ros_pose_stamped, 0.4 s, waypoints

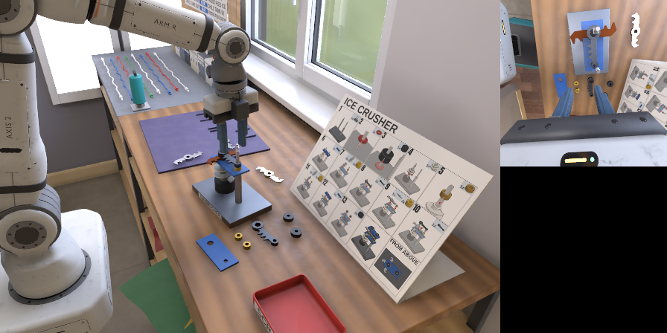R 493 26 219, 1 -1 -100, 97 25 1, 38. Camera 266 -694 643, 29 79 -54, 94 -35 0
pose: {position: {x: 0.4928, y: 0.0259, z: 0.2185}, orientation: {x: 0.614, y: 0.789, z: 0.001, w: 0.007}}
gripper: {position: 0.0377}

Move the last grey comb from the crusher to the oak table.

pose: {position: {x: 0.4996, y: 0.0937, z: 0.2230}, orientation: {x: 0.616, y: 0.788, z: 0.003, w: 0.004}}
